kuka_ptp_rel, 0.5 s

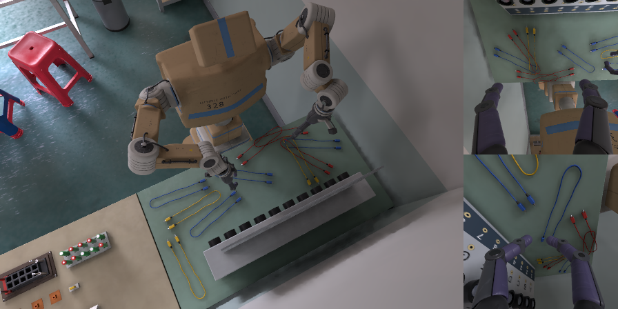R joints 119 26 -116 115 -49 11 24, 386 -111 966, 12 30 -95, -92 39 1, 23, tips 0 -23 146, 0 17 146. L joints 159 2 -146 83 -54 73 -111, 394 193 1197, 0 0 -100, 0 -100 0, 126, tips 0 75 146, 0 -74 147. Torso joints 487. Base. Camera 663 -278 2144, -31 16 -94, 45 89 1

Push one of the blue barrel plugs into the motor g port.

R: PTP_REL {A1 -7.48, A2 4.77, A3 -4.89, A4 -8.48, A5 7.94, A6 6.06, A7 -30.77}
R: GRIP(24.9)
R: SET_thumb({thumb_x 0.0, thumb_y 1.1, thumb_z 0.3})
R: SET_index({index_x 0.0, index_y 4.6, index_z 1.3})
